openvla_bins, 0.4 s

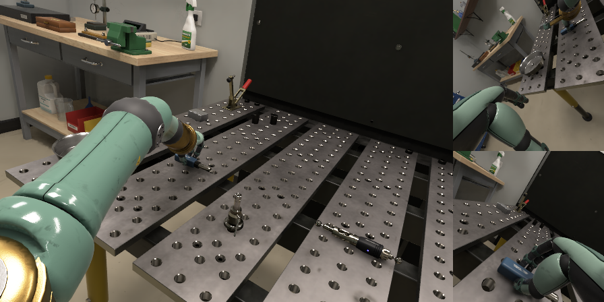R -95 18 781, -18 66 73, 58 -53 62, 16, tips 12 24 104, 21 52 106, 6 52 105. L -338 53 410, -13 89 44, 20 46 -87, 81, tips 13 10 103, 18 -89 104, 3 -89 105. Camera 395, 13 -89 -44

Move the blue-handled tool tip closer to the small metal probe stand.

158 119 105 128 128 128 3 128 128 128 128 128 128 127 128 127 128 128 128 128 128 128 255 128 128 128 128 128 128 128 128 128
